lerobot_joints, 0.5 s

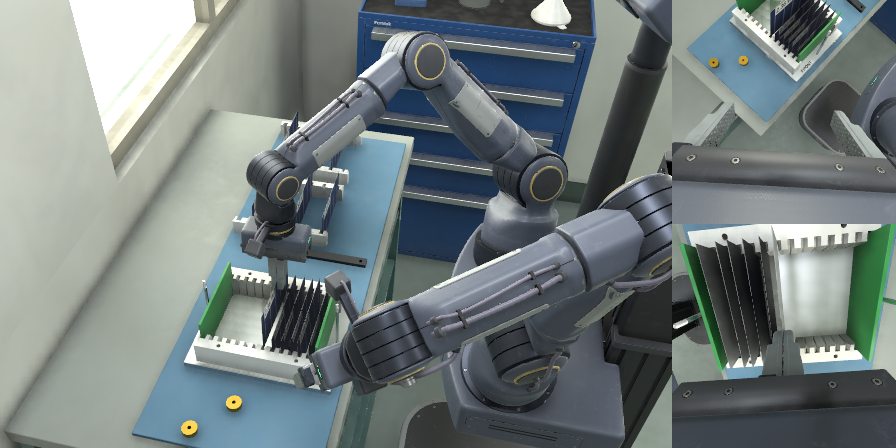R joints -30 52 13 73 -24 68 -39, 477 101 130, 0 8 -100, 100 -1 0, 0. L joints 24 -15 -11 107 13 76 -93, 310 352 272, 33 -42 -85, -79 -61 0, 110. Torso joints 532. Base. Camera 197 908 1058, 16 -72 -68, -98 -22 0
{"right_j1.pos": -29.7, "right_j2.pos": 52.0, "right_j3.pos": 13.0, "right_j4.pos": 73.2, "right_j5.pos": -24.2, "right_j6.pos": 67.8, "right_j7.pos": -39.3, "right_grip.pos": 0, "left_j1.pos": 24.2, "left_j2.pos": -15.0, "left_j3.pos": -11.3, "left_j4.pos": 106.5, "left_j5.pos": 13.4, "left_j6.pos": 76.4, "left_j7.pos": -92.8, "left_grip.pos": 100, "t1.pos": 531.9, "forward.pos": 0.0, "left.pos": 0.0, "turn_left.pos": 0.0}

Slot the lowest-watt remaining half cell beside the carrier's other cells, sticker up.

{"right_j1.pos": -31.6, "right_j2.pos": 56.3, "right_j3.pos": 10.9, "right_j4.pos": 72.3, "right_j5.pos": -26.4, "right_j6.pos": 67.1, "right_j7.pos": -37.3, "right_grip.pos": 0, "left_j1.pos": 24.2, "left_j2.pos": -15.1, "left_j3.pos": -11.3, "left_j4.pos": 106.5, "left_j5.pos": 13.4, "left_j6.pos": 76.3, "left_j7.pos": -92.7, "left_grip.pos": 100, "t1.pos": 531.9, "forward.pos": 0.0, "left.pos": 0.1, "turn_left.pos": 0.0}
